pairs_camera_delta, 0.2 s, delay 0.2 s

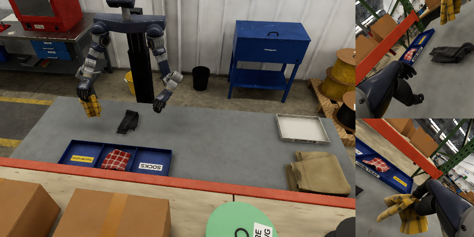R -590 -125 1531, -3 89 45, -15 44 -89, 1, tips 14 43 122, 22 58 125, 5 59 124, -13 55 122, -27 56 109. L -122 -70 1578, -13 81 57, 67 -35 65, 59, tips 15 -10 124, 21 -84 125, 4 -84 125, -13 -84 122, -28 -87 109. Base. Camera 1183, -2 -71 -70

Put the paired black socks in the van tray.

R: position x=+0 y=+0 z=+0 grip=-1 thumb thumb_x=+3 thumb_y=+15 thumb_z=-6 index index_x=-1 index_y=-11 index_z=-4 middle middle_x=+0 middle_y=-4 middle_z=-1 ring ring_x=+0 ring_y=+1 ring_z=+0 little little_x=+0 little_y=+0 little_z=+0 | L: position x=-70 y=-14 z=+24 rotation rx=+2.5 ry=-3.4 rz=-5.8 grip=+14 thumb thumb_x=+0 thumb_y=+7 thumb_z=+0 index index_x=+0 index_y=-6 index_z=+0 middle middle_x=+0 middle_y=-7 middle_z=+0 ring ring_x=+0 ring_y=-7 ring_z=+0 little little_x=+0 little_y=-4 little_z=+0 | base forward=+0 left=+0 turn_left=+0.0
